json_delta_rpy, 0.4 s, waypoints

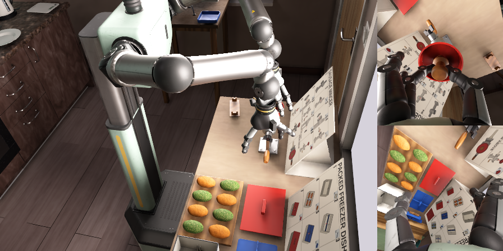R 555 -262 288, -1 -1 -100, 80 60 -1, 123, tips 0 -71 145, 23 99 132, 0 69 147, -23 102 129. L 561 -20 268, 6 -4 -100, -78 62 -7, 16, tips 0 18 144, 23 -77 145, 0 -16 146, -23 -78 145. Base. Camera 613 -1110 1154, -26 69 -67, 96 25 -11

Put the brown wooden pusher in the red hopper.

{"right": {"position": {"x": 0.1, "y": 0.1, "z": -0.2}, "rotation": {"roll": -0.1, "pitch": 0.0, "yaw": 0.0}, "thumb": {"thumb_x": 0.0, "thumb_y": 0.6, "thumb_z": 0.1}, "index": {"index_x": 0.0, "index_y": 2.9, "index_z": -2.8}, "middle": {"middle_x": 0.0, "middle_y": -0.1, "middle_z": 0.1}, "ring": {"ring_x": 0.0, "ring_y": 0.1, "ring_z": -0.1}}, "left": {"position": {"x": -0.5, "y": -0.3, "z": -10.6}, "grip": 0.01, "thumb": {"thumb_x": 0.0, "thumb_y": -13.4, "thumb_z": -4.9}, "index": {"index_x": 0.0, "index_y": -0.7, "index_z": -0.3}, "middle": {"middle_x": 0.0, "middle_y": 19.8, "middle_z": -9.0}, "ring": {"ring_x": 0.0, "ring_y": 0.4, "ring_z": 0.2}}}
